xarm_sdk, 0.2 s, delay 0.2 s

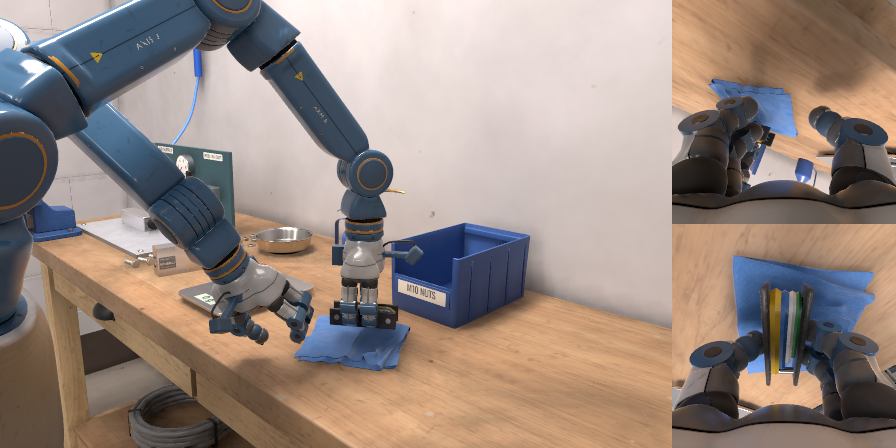R 343 -551 57, 0 0 -100, -98 18 0, 30, tips 0 -27 115, 15 25 117, -15 26 118. L 261 -425 59, 30 -46 -84, 33 87 -36, 47, tips 0 36 116, 15 -33 117, -15 -34 117. Camera -481 -541 385, 97 4 -23, 4 -100 0
right.set_servo_cartesian([343.4, -551.3, 57.2, 179.9, -0.3, -100.3])
right.set_gripper_position(222)
right.move_thumb(0.0, -27.0, 115.2)
right.move_index(15.3, 25.5, 117.5)
right.move_middle(-14.9, 25.7, 117.6)
left.set_servo_cartesian([260.7, -425.5, 59.3, -156.8, 24.6, 169.4])
left.set_gripper_position(345)
left.move_thumb(0.0, 35.6, 116.2)
left.move_index(15.2, -33.1, 117.0)
left.move_middle(-14.8, -33.9, 117.2)

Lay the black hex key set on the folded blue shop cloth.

right.set_servo_cartesian([346.0, -542.9, 37.1, 179.8, 0.1, -101.3])
right.set_gripper_position(111)
right.move_thumb(0.0, -12.3, 107.1)
right.move_index(15.3, 11.9, 110.9)
right.move_middle(-14.9, 10.7, 110.6)
left.set_servo_cartesian([260.5, -425.7, 59.2, -156.8, 24.6, 169.4])
left.set_gripper_position(344)
left.move_thumb(0.0, 35.3, 116.2)
left.move_index(15.2, -33.2, 117.0)
left.move_middle(-14.8, -33.4, 118.0)
